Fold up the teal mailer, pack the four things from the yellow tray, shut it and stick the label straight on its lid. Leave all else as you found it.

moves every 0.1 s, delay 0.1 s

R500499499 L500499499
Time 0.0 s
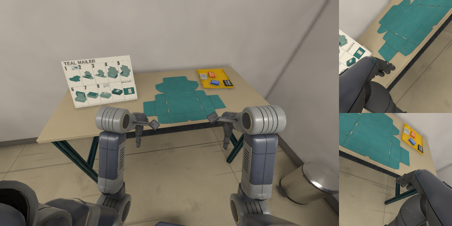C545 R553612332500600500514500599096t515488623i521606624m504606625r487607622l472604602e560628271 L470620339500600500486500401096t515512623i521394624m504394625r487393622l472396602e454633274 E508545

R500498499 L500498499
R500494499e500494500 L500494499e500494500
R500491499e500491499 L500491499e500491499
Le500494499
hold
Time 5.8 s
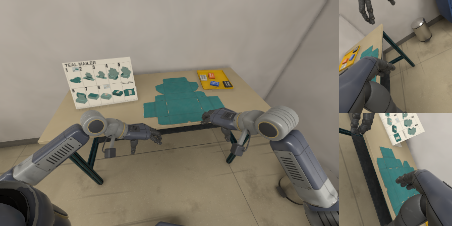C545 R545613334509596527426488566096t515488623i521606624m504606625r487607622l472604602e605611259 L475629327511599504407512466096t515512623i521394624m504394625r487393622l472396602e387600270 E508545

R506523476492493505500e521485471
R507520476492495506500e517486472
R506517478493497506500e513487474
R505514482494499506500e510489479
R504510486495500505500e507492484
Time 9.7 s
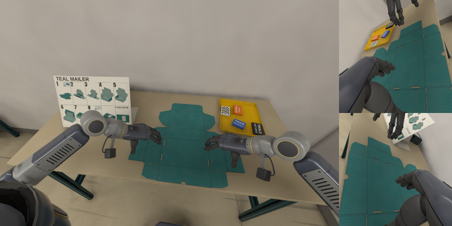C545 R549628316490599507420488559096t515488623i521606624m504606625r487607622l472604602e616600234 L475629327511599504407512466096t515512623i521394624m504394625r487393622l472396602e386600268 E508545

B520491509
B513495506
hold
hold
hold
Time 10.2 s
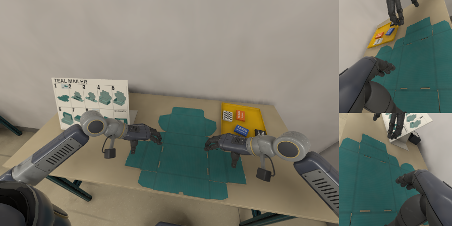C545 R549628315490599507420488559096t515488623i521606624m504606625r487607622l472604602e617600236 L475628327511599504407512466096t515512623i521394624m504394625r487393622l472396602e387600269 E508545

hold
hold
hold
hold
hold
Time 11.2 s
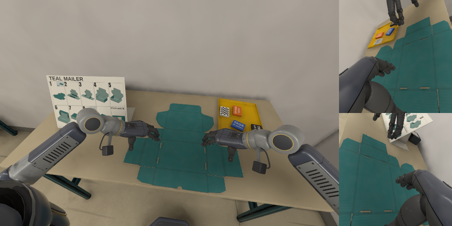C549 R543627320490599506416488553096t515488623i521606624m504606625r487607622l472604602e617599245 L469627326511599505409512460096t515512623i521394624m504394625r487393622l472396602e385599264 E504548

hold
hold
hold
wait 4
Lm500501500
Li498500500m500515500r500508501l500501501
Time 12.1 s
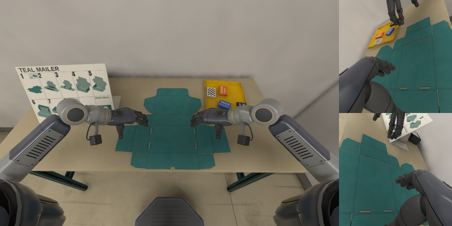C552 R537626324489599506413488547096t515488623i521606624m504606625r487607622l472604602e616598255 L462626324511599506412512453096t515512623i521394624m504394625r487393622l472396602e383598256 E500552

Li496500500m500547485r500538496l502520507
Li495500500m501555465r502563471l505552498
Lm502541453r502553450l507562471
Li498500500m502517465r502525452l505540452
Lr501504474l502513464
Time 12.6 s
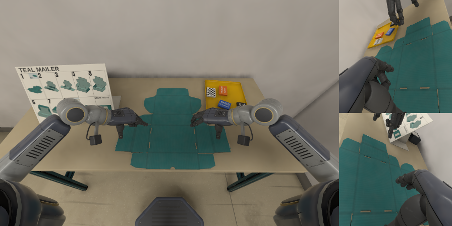C552 R537626324489599506413488547096t515488623i521606624m504606625r487607622l472604602e616598255 L462626324511599506412512453072t515512623i516396624m505454584r489459583l478458588e383598256 E500552

Ll500500483
Lr500500498
Rm500499500 Lm500500499r500500498l500499497
Ri498500500m500485500r500492501l500499501
Ri496500500m500453485r500462496l502480507
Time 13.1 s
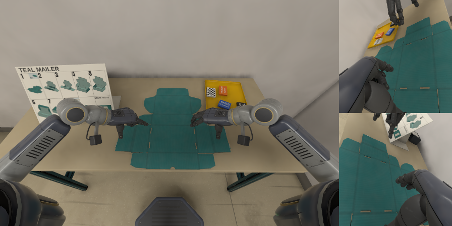C552 R537626324489599506413488547096t515488623i521606624m504605625r487606622l472604602e616598255 L462626324511599506412512453072t515512623i515394624m506457575r490460566l478461560e383598256 E500552

Ri495500500m501445465r502437471l505448498
Rm502459453r502447450l507438471 Ll501500500
Ri498500500m502483465r502475452l505460452
Rr501496474l502487464
Rl500500483
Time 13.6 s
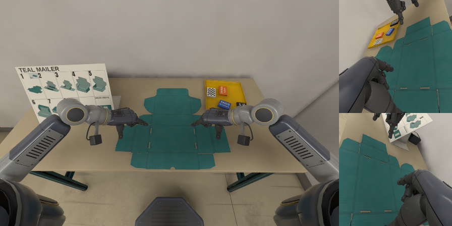C552 R537626324489599506413488547071t515488623i516605624m506544577r490540571l479538569e616598255 L462626324511599506412512453072t515512623i515394624m506457574r490460566l479461560e383598256 E500552

Rr500500498
R502503496500498500500t500505501i500496501m500500499r500500498l500501497 L499503496500502500500t500495501i500504501
R505510490500494500500 L498510490500506500500
R509517483500490500500t500512501i500489501 L496517484500511500500t500488501i500511501
R513523478500487500500t500507501i500493501 L494522479500514500500t500493501i500508501
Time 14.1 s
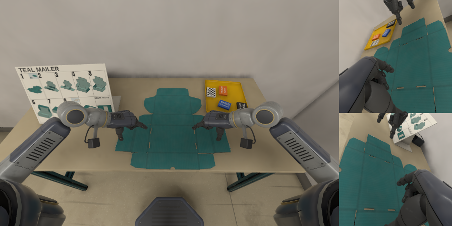C552 R538629321489599505410488541065t515493624i515601625m506543574r490540566l478539560e615599252 L461629321511599505409512459065t515507624i515399625m506457574r490460566l479461560e383599254 E500552

R515526475500485500500t500510499i500488496l501500500 L493526477500515500500t500490499i500512496
R514528475500485500500t500510493i500488489 L493528476500516500500t500490494i500512489
R513532477500486500500t500511488i500487484e497504482 L493532478500515500500t500489488i501513483
R511537481500488500500t501511484i501490487e496505486 L494538481500513500500t501489484i501510487e504507488
R508537487500492500500t501510488i500497493e494507490 L496537487500509500500t501490487i500503493e505507491
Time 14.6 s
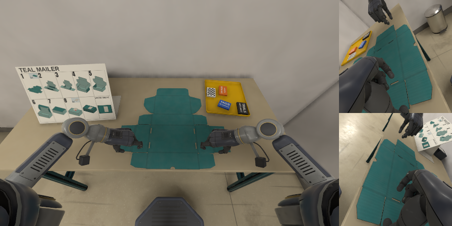C552 R546646308488599502402488516036t516510616i516580612m506543574r490540566l479539560e613603240 L457646310512599502402512486036t516489616i516421611m506457574r490460566l479461560e385603244 E500552

R504530493500496500500t500506493i500497497 L498530493500504500500t500494493i500503498e506507495
R502519497500498499500i500497499 L500519497
R500508499t500503499i500499499 L500507499t500498499
R500501499t500506499i500497499m500500498r500500498l500500498 Lt500495499i500504499m500500498r500500498l500500498
Rt500501500i500498500m500500499r500501500l500500499 Lt500499500i500502500m499500500r500499500l500500499
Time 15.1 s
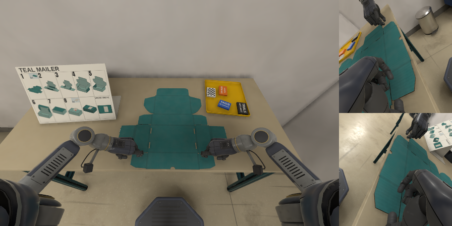C552 R547657306488599501401488510025t516519606i516575607m506543574r490540566l479539560e611606236 L457657307512599501401512492026t516481606i516425607m506457574r490460566l479461560e387607241 E500552

R500499499t500502499i500495499m500500498r500501498l500500498 Li500500501m500500501r500500501l500500501
Rt500497501i500501501m500500501r500500501l500500501 L500500499i500499500m500500501r500500501l500500501
R500500499 L500501499i500499500
R500505500 L500505500
R501509500t500499500m500500501 L500509500
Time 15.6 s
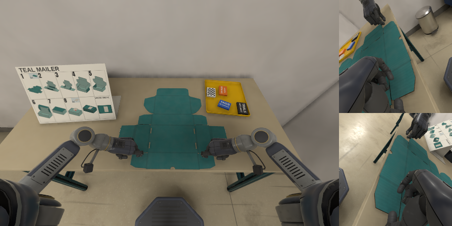C552 R547658306488599501401488510024t516520607i517574608m506543574r490540566l478539559e611606236 L457658307512599501401512492025t516481606i516426607m506457574r490460566l478461560e387607241 E500552

R501511500 L501511500
R501511500 L501511500
R500509500 L501509500
R500507500 L501507500
hold
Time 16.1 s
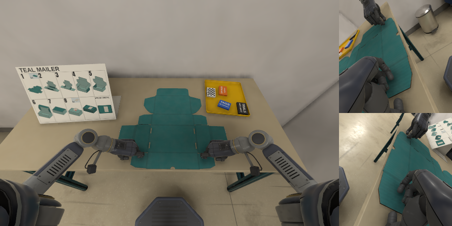C552 R548663307488599502401488510024t516519606i517575608m506543574r490540566l478539559e610608237 L457663308512599501401512492024t516480606i516426608m506456574r490460566l478461560e389609242 E500552

R500506501
hold
Rt501499501 Lt501502501
R499505500
R495504500 L505504500t501502502
R491502500 L509502500
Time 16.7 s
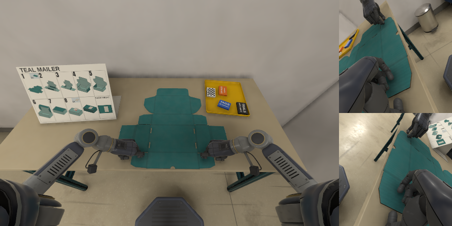C552 R548663307489599502401489510024t516520606i517575608m506543574r490540566l478539559e610607238 L457663308511599502401511492024t516480606i516426608m506456574r490460566l478461560e389608243 E500552

R490501500 L510502499t501501501
R492501500 L508502499
R495496499500500503500 L505497499500501497500t501501501
R496490498500500504500 L504491498500501496500t501500501
R495483499500500505500t500501500 L505483498500500495500
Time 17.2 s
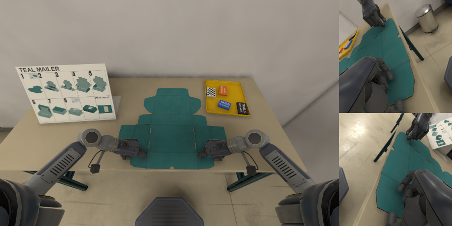C552 R545661307487599501401487510026t517518607i517575608m506543574r490540566l478539559e609608237 L460661308513599501401513493027t517483608i516426608m506456574r490460566l478461560e389609242 E500552

R492477499501500505500 L508477498501500495500t501497499
R485473498501500505500t500503499 L515474498501500495500
R478473498500500504500t500504498 L522473498500500495500t501495497e499498510
R470477498500499504500t501505498 L531477498500501495500t501494497
R464484499500499506500t502506498e497505515 L537484498500501495500t501493497
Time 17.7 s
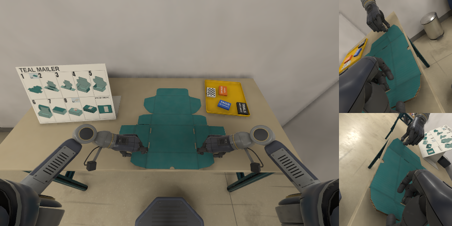C552 R540650307481598503402481511029t516515607i517575608m506543574r490540566l478539559e610608239 L465650308519598502402519492029t517485608i516426608m506456574r490460566l478461560e389608244 E500552

R461495499500499510500t502506498 L541495497500501490500t501494498
R463504500500500514500 L539504499500500486500
R468512500501500516500 L532511499500500484500t502502501
R473514499502500517500t501497501 L526513498501500483500t501503502
R481515497502500515500 L517515497502500485500t499503502
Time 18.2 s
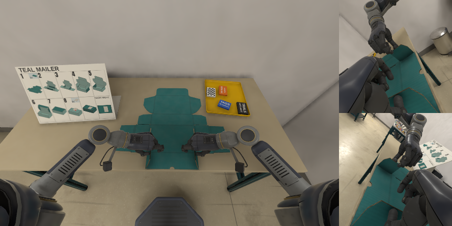C552 R521646307463593503408463509021t518523605i517575608m506543574r490540566l478539559e603614240 L484646307537593502408537493021t518477604i516426608m506456574r490460566l478461560e396616246 E500552

R489517498502500512500t501497502 L510518498501500488500t498503502
R496516499501500510500 L505517499501500491500t498503501
R499513500500500508500t500498501 L502513499501500493500
R500507499 L500507500500500496500
R500501499500500500500t499498501 L499501500
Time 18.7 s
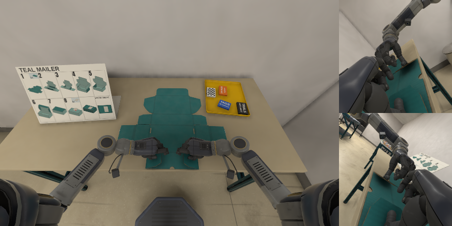C552 R514654307443582506418443508024t518520606i517575608m506543574r490540566l478539559e594622235 L490654307556582504418557494025t517480606i516426608m506456574r490460566l478461560e405623239 E500552

R501492499500500496500 L499491499500500504500
R502483499500500493500t500498500 L498482499500500508500t500501500
R506474499499500491500 L494474499499500509500t500501500
R511468500499500490500 L489468500499500509500e478483514
R516463503499501489500t499501500e525479517 L483464503499499510500t500499500e475478519
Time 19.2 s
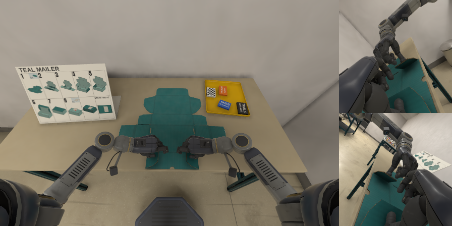C552 R516648307451587505413451509026t518518607i517575608m506543574r490540566l478539559e598619237 L489648307549587504413549494026t517482606i516426608m506456574r490460566l478461560e401620242 E500552

R522463508498502488500e527475523 L478463508499498512500
R531474522498505487500e523474528 L470473523499495514500
R538486537498508487500t499501500e520473530 L463486537498492514500
R540493544497509487500 L461494545497490513500
R538498547498510488500 L463499548498490512500
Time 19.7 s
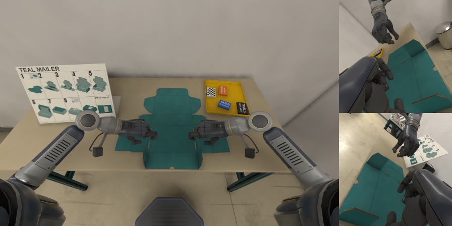C552 R532633317474596504405473517025t517519607i517575608m506543574r490540566l478539559e611605250 L473633318526596504405526486025t517481606i516426608m506456574r490460566l478461560e388606256 E500552

R529508550499511491500 L471508551499490509500e498483530
R520517553499511494500 L480517554499489505500e505490530
R513524555500511497500 L488524555500488502500e512498529
R509530554501511499500 L493529553501489501500e517504528
R506534547501510500500 L495534547501490501500e519507525
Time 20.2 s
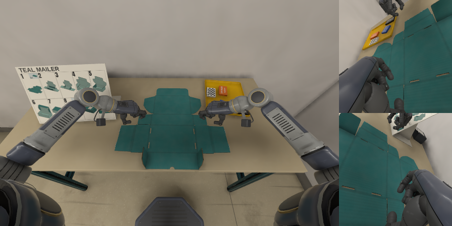C552 R547639346489599504408488537025t516519607i517575608m506543574r490540566l478539559e611598268 L459639347512599504407512465025t517481606i516426608m506456574r490460566l478461560e389598273 E500552

R504536537501508500500 L497536537501492500500e520509520
R502533520501505500500 L498533520501495500500e516511510
R501528504 L499527505e510510502
R500516498 L500515498
hold
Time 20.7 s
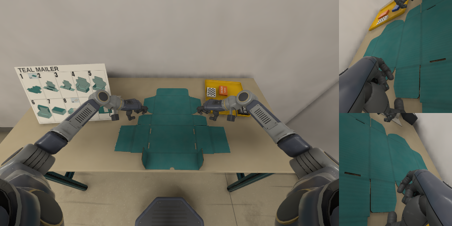C552 R549656362489599505413488548025t516519607i517575608m506543574r490540566l478539559e603602277 L457656364511599505412512454025t517481606i516426608m506456574r490460566l478461560e397603280 E500552

L500501498
hold
hold
R500500498
hold
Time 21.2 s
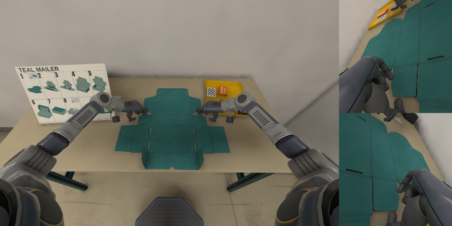C552 R549658362489599505413488548025t516519607i517575608m506543574r490540566l478539559e603603277 L457658364511599505412512454025t517481606i516426608m506456574r490460566l478461560e398603280 E500552

L500499498
hold
L500499499
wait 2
R499506499 L499506499
R499512499 L499512499
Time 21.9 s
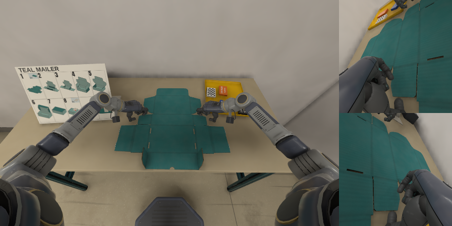C552 R549658362489599505413488548025t516519607i517575608m506543574r490540566l478539559e603603277 L457658363511599505412512454025t517481606i516426608m506456574r490460566l478461560e398603280 E500552

R499512499 L500512499
R499509499 L501509499
R496504498 L505504499
R492502498 L508502499
R490502500500500500500t501500500 L509501499500501500500
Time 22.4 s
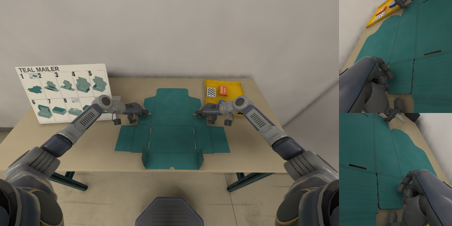C552 R549663362489599506413488548025t516519606i517575608m506543574r490540566l478539559e601605277 L457662364511599506412512454025t516481606i516426608m506456574r490460566l478461560e400606281 E500552

R492501500 L507500499
R494496499501500502500e501499500 L506496499501500498500
R494490498502500503500t502501500e503498498 L506490499502500497500
R492482498502500504500 L507482498502500496500t502498499
R489476497502500505500t503503499 L510476497502500495500
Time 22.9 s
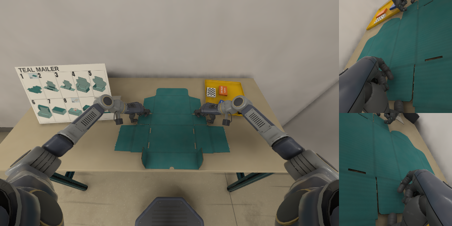C552 R546661362489599507413487548027t515517607i517575608m506543574r490540566l478539559e602605276 L460661364512599507412514455027t515483608i516426608m506456574r490460566l478461560e400606280 E500552

R483473497502500505500t503504498 L516473497502500495500t504496498e497495503
R476474498502500504500t504505498 L523473497501500496500e498492507
R468478498501500504500t505505498 L531479497501500497500e503495509
R462485499501500504500t506504499 L537486497501501496500t505497499e507501509
R461495499504500508500 L539495497503501492500t506498499e511511502
